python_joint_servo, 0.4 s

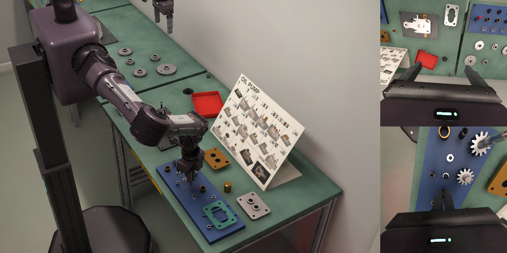R joints 49 84 -85 111 -57 -16 -2, 318 -390 44, 0 0 -100, 92 40 0, 6. L joints 139 29 -131 97 -73 40 149, 503 182 392, 0 0 -100, 0 100 0, 110. Torso joints 893. Base. Camera -247 -1406 1256, 37 68 -63, 87 -49 0
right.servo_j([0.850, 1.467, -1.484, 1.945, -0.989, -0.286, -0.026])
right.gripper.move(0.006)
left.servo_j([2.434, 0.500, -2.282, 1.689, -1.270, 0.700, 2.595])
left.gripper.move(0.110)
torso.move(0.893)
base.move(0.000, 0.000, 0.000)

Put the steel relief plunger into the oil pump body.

right.servo_j([0.940, 1.423, -1.387, 2.096, -1.222, -0.297, 0.197])
right.gripper.move(0.000)
left.servo_j([2.433, 0.499, -2.283, 1.687, -1.270, 0.700, 2.593])
